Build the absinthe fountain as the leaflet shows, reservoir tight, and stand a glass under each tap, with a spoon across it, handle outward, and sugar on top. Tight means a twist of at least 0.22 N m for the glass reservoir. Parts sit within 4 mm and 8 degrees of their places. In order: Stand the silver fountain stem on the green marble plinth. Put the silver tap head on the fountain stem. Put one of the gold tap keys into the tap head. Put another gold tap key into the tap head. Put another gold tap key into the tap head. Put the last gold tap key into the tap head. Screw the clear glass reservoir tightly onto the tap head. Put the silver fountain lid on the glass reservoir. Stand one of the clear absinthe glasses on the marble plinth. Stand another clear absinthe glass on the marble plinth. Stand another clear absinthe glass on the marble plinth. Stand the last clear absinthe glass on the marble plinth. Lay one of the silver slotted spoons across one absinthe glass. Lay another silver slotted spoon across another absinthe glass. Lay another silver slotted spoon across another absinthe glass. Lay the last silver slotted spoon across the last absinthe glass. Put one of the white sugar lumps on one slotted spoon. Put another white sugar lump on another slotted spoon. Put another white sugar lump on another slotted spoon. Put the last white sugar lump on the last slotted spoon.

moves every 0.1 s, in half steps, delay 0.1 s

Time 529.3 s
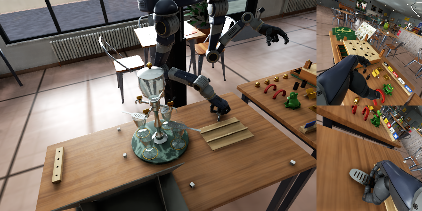C537 R570689466500600500596500471017t516524606i517568607m506544565r490542557l478541552e485640521 L661613528508557419400501490085t515504624i524404626m507404625r490460566l479461559e578643572

R503458505502502498500
R509448506503506497500
R516444507504510499500
R521440510504512499500
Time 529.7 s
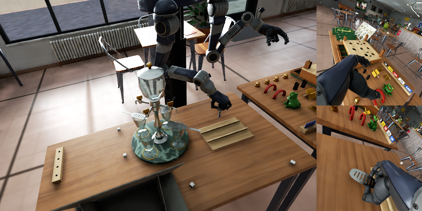C537 R571680467501600501595499469017t516524606i517568607m506544565r490542557l478541552e486641520 L661613528508557419400501490085t515504624i524404626m507404625r490460566l479461559e578643572

R525438513503512497500
R528438515503512497500
R528440515504514499500
R528438515506514499500
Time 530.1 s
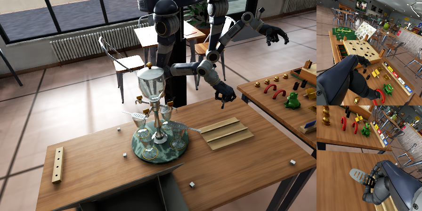C537 R576667469503600503592499460017t516524606i517568608m506544565r490542557l478541552e490642516 L661613528508557419400501490085t515504624i524404626m507404625r490460566l479461559e578643572

R528438515505514497500
R528438515505514497500
R528438515505514497500
R528442517504512499500
